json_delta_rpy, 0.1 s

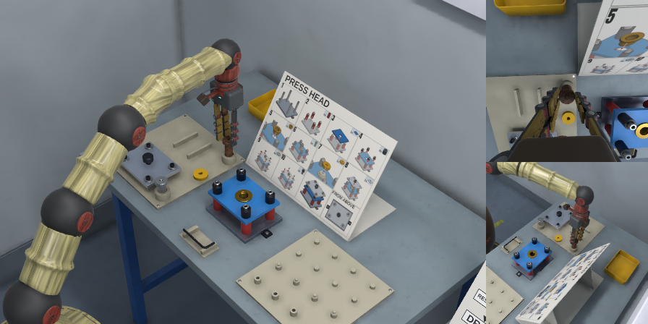R 800 56 94, -1 -1 -100, -20 -98 1, 34. Base. Camera -514 -1050 1470, 59 47 -65, 62 -79 -1

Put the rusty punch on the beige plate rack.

{"arm": {"position": {"x": -0.1, "y": -0.2, "z": -2.3}, "grip": 0.20}}
